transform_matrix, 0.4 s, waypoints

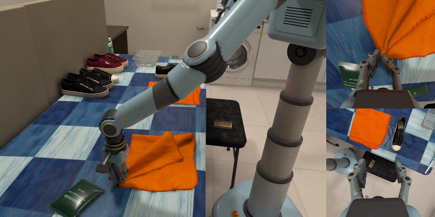R 620 -190 1118, 18 39 -90, 94 -35 3, 75. L 182 715 765, 0 -1 -100, -83 -56 0, 2. Camera -406 968 1391, 70 -52 -49, -59 -81 1
right matrix: 0.300 0.938 0.175 0.620 0.851 -0.346 0.394 -0.190 0.430 0.031 -0.902 1.118; gripper: 0.075
left matrix: 0.565 -0.825 0.002 0.182 -0.825 -0.565 -0.005 0.715 0.005 0.002 -1.000 0.765; gripper: 0.002

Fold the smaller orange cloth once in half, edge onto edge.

left matrix: 0.561 -0.828 0.001 0.182 -0.828 -0.561 -0.005 0.715 0.005 0.002 -1.000 0.765; gripper: 0.030
